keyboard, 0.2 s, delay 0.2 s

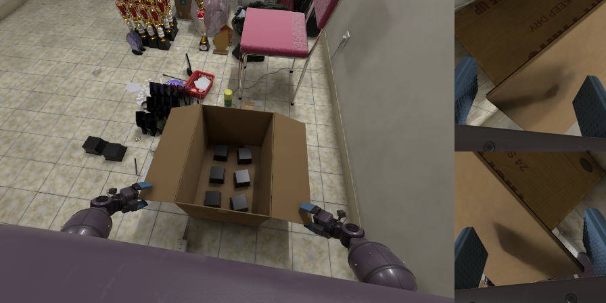R 341 813 117, -56 66 50, 32 73 -61, 94. L -371 813 209, 58 67 46, 32 -71 63, 94. Camera 1137, 0 88 47, 100 0 0

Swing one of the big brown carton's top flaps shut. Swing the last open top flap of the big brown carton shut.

R> d3 r26 s1 i1 q2 l5 x3 L> a2 r14 w3 e1 j1
